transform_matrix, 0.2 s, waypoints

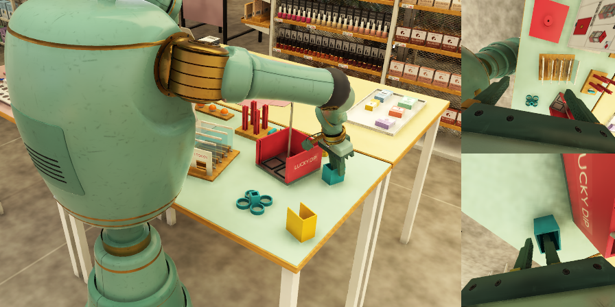R 580 -305 54, 24 -10 -97, 41 91 0, 22. L 318 120 327, 0 0 -100, 100 0 0, 110. Base. Camera -552 -787 831, 67 53 -52, 62 -78 0
right matrix: -0.881 0.410 0.236 0.580 0.396 0.912 -0.103 -0.305 -0.258 0.003 -0.966 0.054; gripper: 0.022
left matrix: 0.001 1.000 0.001 0.318 1.000 -0.001 -0.001 0.120 -0.001 0.001 -1.000 0.327; gripper: 0.110
base: 0.000 0.000 0.000

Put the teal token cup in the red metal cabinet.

right matrix: -0.880 0.409 0.239 0.581 0.396 0.912 -0.104 -0.306 -0.261 0.004 -0.965 0.047
left matrix: 0.001 1.000 0.001 0.318 1.000 -0.001 -0.002 0.120 -0.002 0.001 -1.000 0.327
